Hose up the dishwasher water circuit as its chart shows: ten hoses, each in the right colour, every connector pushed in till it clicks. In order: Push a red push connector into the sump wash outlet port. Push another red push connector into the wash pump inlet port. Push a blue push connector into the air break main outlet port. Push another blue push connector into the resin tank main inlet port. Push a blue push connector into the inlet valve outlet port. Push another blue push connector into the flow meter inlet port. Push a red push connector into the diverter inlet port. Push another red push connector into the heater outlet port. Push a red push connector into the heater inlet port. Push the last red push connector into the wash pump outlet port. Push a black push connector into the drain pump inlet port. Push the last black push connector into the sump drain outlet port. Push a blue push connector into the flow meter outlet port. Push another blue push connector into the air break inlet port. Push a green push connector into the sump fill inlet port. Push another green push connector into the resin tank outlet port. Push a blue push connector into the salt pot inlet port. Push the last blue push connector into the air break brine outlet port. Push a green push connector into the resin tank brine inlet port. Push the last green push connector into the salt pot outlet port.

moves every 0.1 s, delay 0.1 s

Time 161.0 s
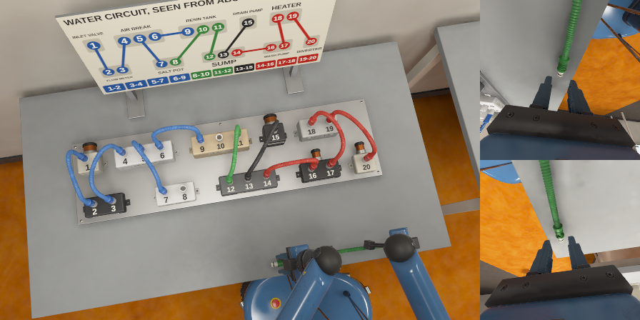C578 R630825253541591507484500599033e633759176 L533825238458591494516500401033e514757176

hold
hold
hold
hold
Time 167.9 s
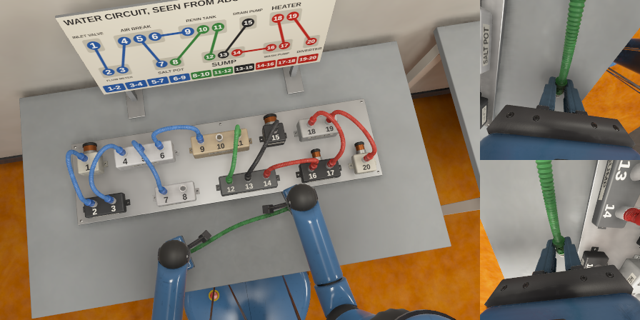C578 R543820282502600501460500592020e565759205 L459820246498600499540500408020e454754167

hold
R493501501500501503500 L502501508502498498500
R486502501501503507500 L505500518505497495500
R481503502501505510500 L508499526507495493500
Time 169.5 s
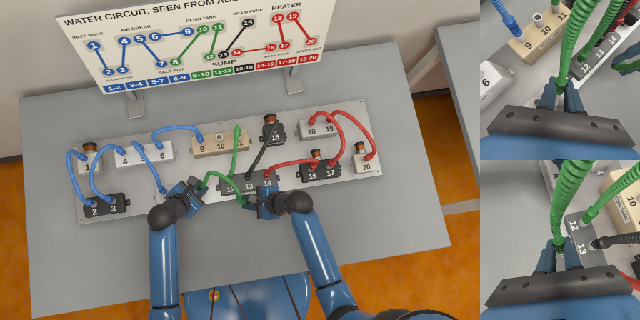C578 R504819286438577513501484599020e565758204 L473812299537579549572509431020e457759190

R473494504499508516500 L511491535510492489500
R474493505499509516500 L513491536510492489500
R475492504499509515500 L515490539511492489500
R477492505498509515500 L515490540511492489500
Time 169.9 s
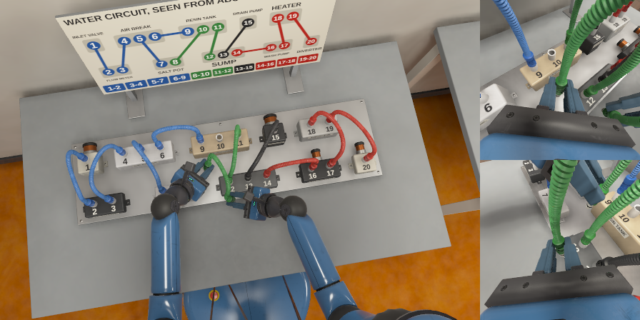C578 R492816288424561521518488598020e566758204 L478808315543563564580505441020e456759197

R479492505498509514500 L514490541510492490500
R483493505498508512500 L512492537509492492500
R487494504497506509500 L510495531507493494500
R491495503498505506500 L507499522505494496500
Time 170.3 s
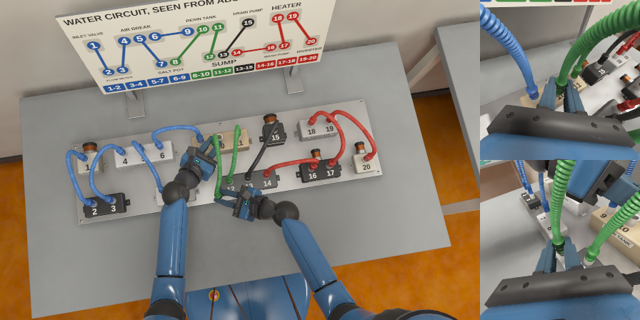C578 R484812290417546530532497595020e566758205 L484804332542547577587501452020e456758208

R495497502499503504500 L504501514503496497500
R498500500 L502502506
R499501500500500501500
hold
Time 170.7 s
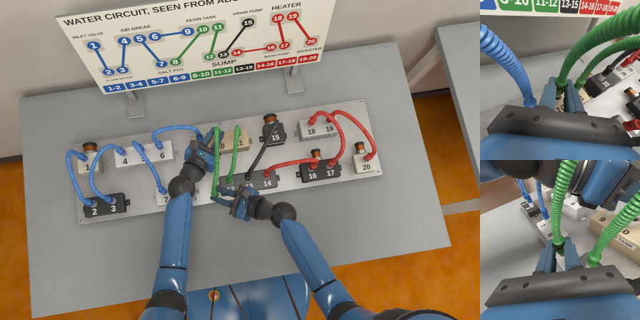C578 R482811291415543532535500594020e566759205 L485803338540543581590500456020e457757213

hold
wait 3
R500500499
L500501500
hold
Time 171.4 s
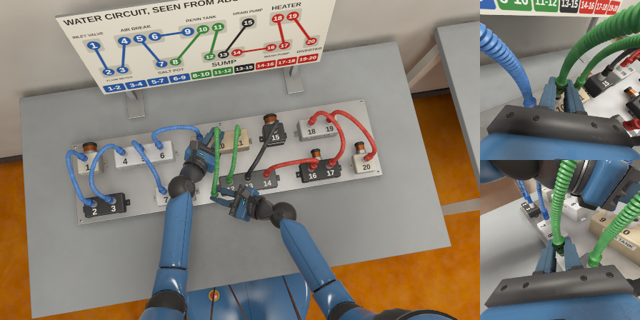C578 R482810291415542532535500594020e566759205 L485804338540543581590500456020e457757213

hold
L501503500
L502505500
L502507500
L501508500
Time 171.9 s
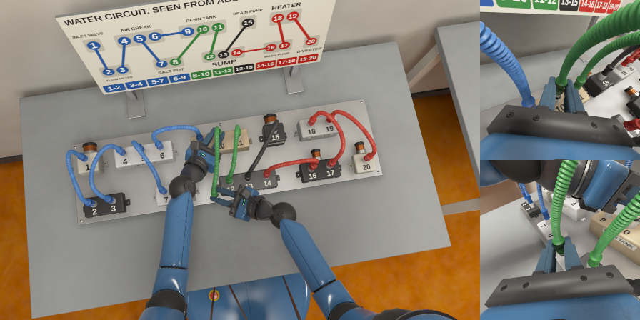C578 R482810291415542532535500594020e566759205 L486805338540543581590500456020e457757214

L500509500
L499510500
L499512500
L500514500500499500500
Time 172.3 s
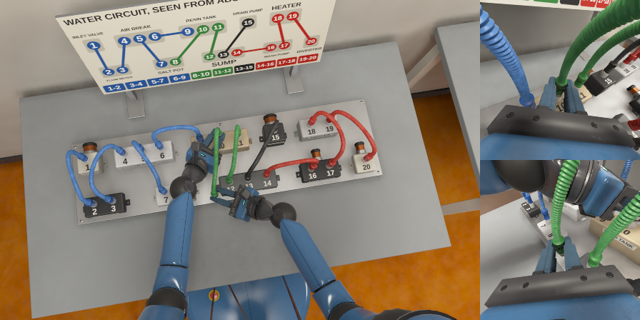C578 R482810291415542532535500594020e566759205 L486808338540542581590499456020e457757215

L500515501
L501515501
R499502502 L501515501
L501512502
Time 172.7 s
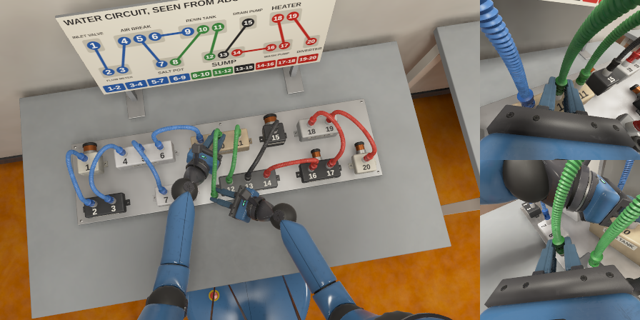C578 R482810290415542532535500594020e566758205 L486811338540541582590500457020e458756217

L500508501
L500505500
L500502500
L500500499
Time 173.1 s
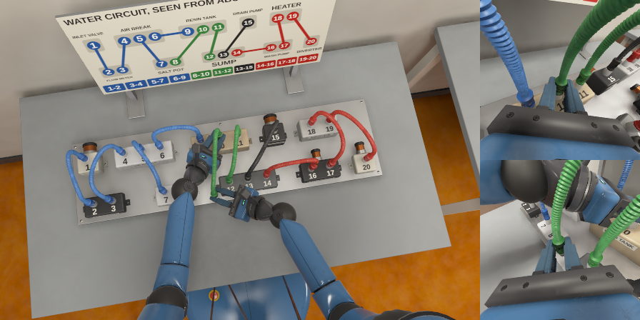C578 R481810291415542532535500594020e566759205 L486811338540542582590500456020e458756216

hold
hold
L500500499500500500510
L500500499500500500509
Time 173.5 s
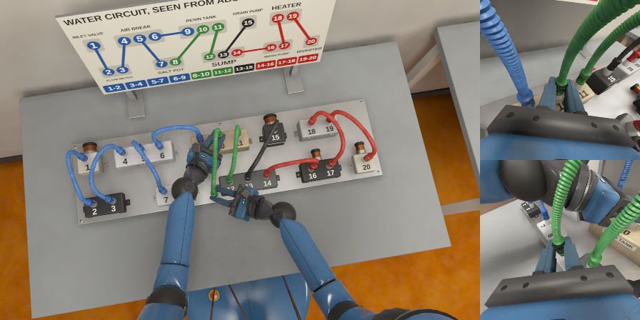C578 R481810291415542532535500594020e566759206 L486811338540542581590500456020e458757216

hold
hold
L499500498
L495496491
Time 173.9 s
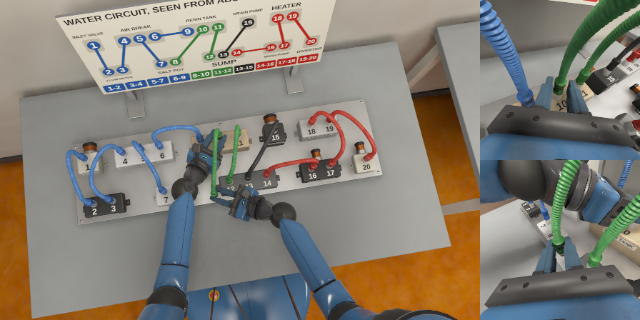C578 R481810291415542532535500594020e566759205 L486811337540542581590500456029e458757216

R501501498 L491490482500501500500
R506499490499502501500 L493479475499505499500
R510498483498503502500 L495468470499508498500
R505495487499502502500 L488466466499507499500
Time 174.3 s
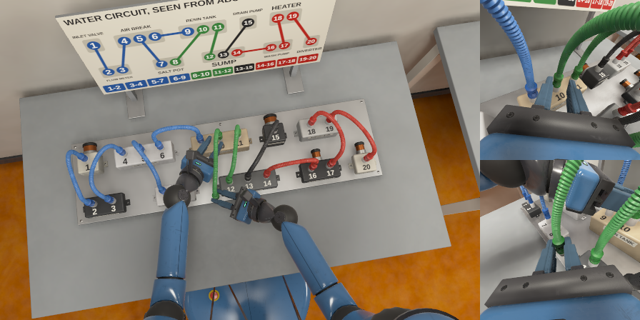C578 R483810288415542533537502593020e567758203 L483803329544543579588498452029e456758207

R494493496500502502500 L480469463
R479493503500500501500 L473471464501500500500
R465495507501498501500 L470472467502498501500
R455499506501498500500 L470472469502498501500
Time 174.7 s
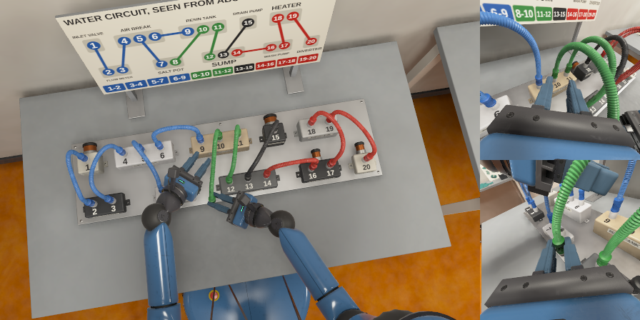C578 R478807287415540534538503592020e569758202 L473789313546543578586499449029e457759191

R452503505501498499500 L471474470500498501500
R460506512501498498500 L473481471500497501500
R471508519501499498500 L476489473500496500500
R483508519500500498500 L483495480501497499500
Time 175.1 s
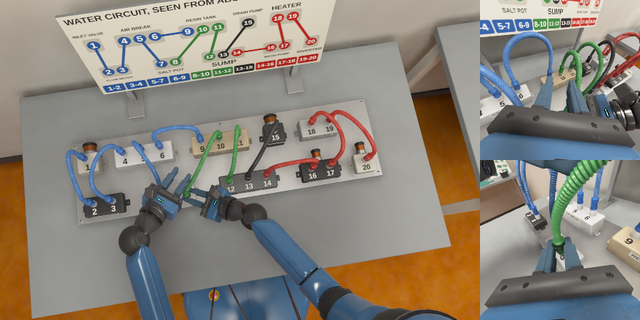C578 R459808291415541532536501593020e561759214 L461779300542543580588500453029e462757179

R492508514500500498500 L490498489501497499500
R497506508 L495500495
hold
hold
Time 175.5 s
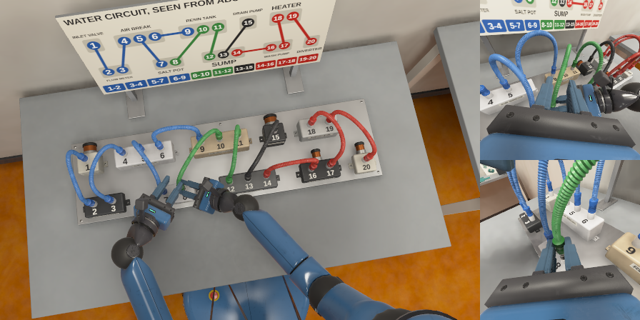C578 R456810297415542532536500593020e555758221 L457778295540542581590500456029e465756174

hold
R500503500
R500505502
R500507502
R500510501
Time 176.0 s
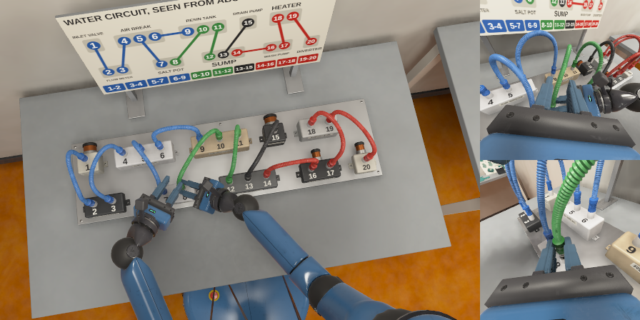C578 R456811297415542532536500593020e554758222 L457778295540542581590500456029e465756174

R500511500
R500510500
R500511500
R500514501
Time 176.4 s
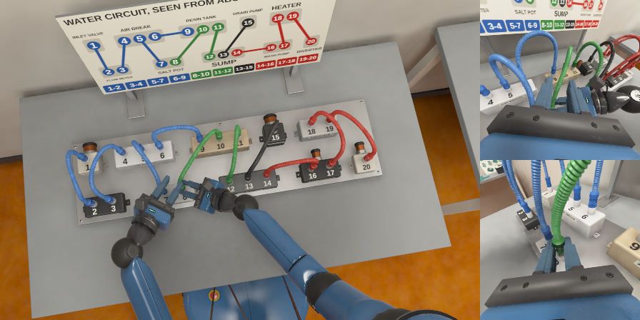C578 R456815297415542532536500593020e553758223 L457778295540542581590500456029e465756174

R499515501 L500502501
R499514501
R498514502
R498511502
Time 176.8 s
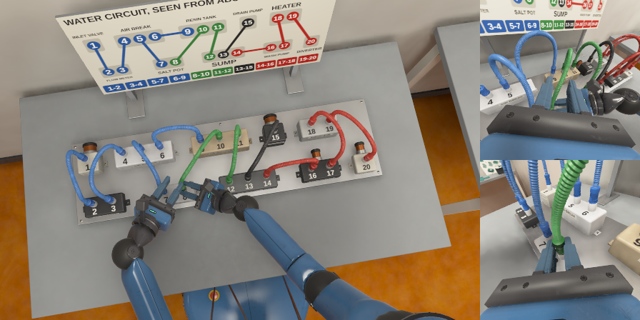C578 R456818297415541533536500593020e552757225 L457778295540542581590500456029e465756174

R499508501
R500504501
R500501501
R500499501
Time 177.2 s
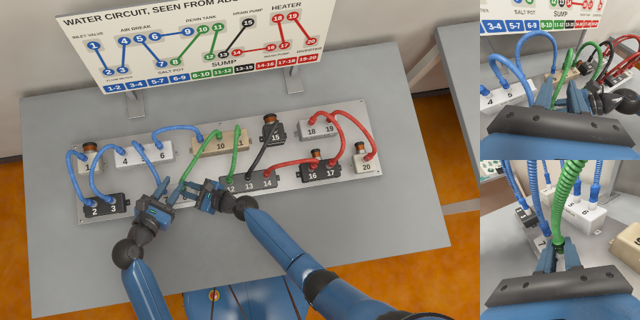C578 R456818297415541532536500593020e552757225 L457778295540542581590500456029e465756174

hold
hold
hold
hold
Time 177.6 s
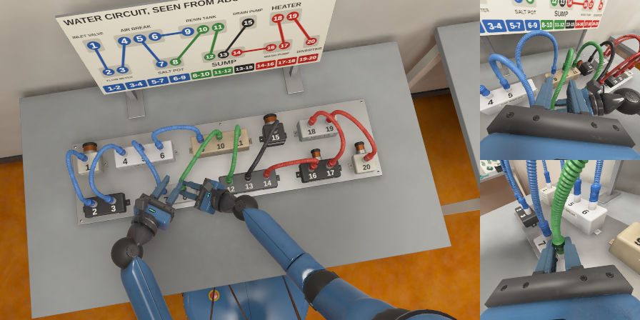C578 R455818297415542532536500593020e552758224 L457778295540542581590500456029e465756174

R500499501500500500510
R500499501501500500509
hold
hold
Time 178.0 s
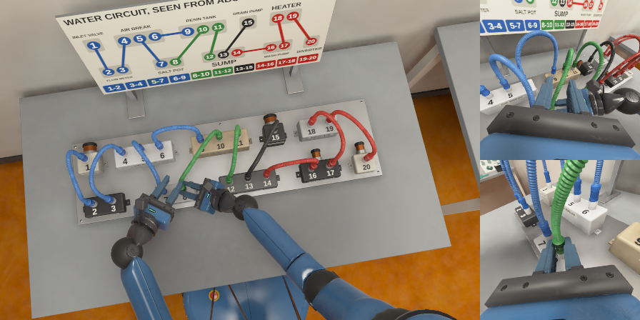C578 R455818297415543532535500594020e552757224 L457778295540542581590500456029e465756174

hold
R501502499
R502501498
R509497496
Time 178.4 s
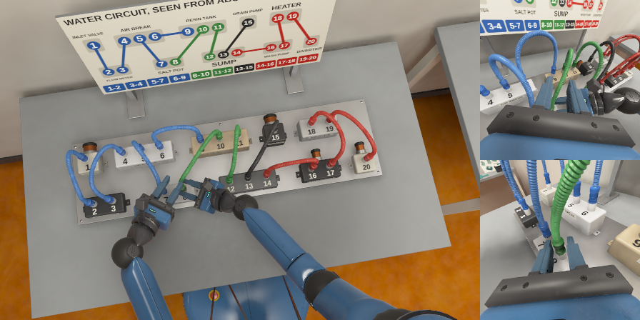C578 R456818297415542532536500593029e552757224 L457778295540542581590500456029e465756174

R517493491 L500500501
R518491479 L502497506500502501500
R516490467500499501500 L504493511499503501500
R515489466 L502483509499501500500
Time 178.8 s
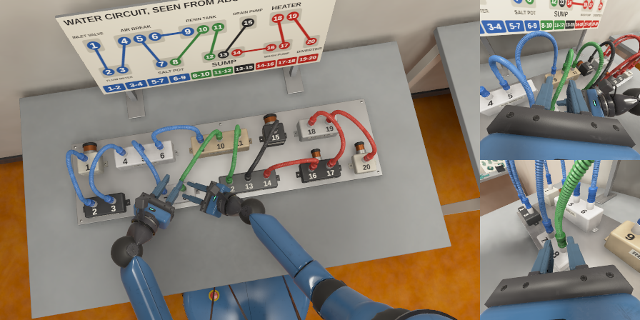C578 R461815292415543532536500593029e558759217 L457777297541542581589500455029e465756176

R515489470 L499473503
R512490476 L498468496500499500500
R508492482500501500500 L499467493
R504495489 L499474492501499500500
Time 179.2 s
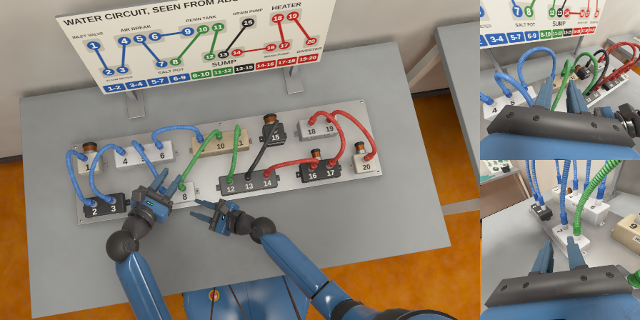C578 R467810279415542532535500594029e569758206 L457766298541543580589500455029e463757178

R503498496 L498483493
L499493496500499499500
hold
R500501500 L500501500500500500500
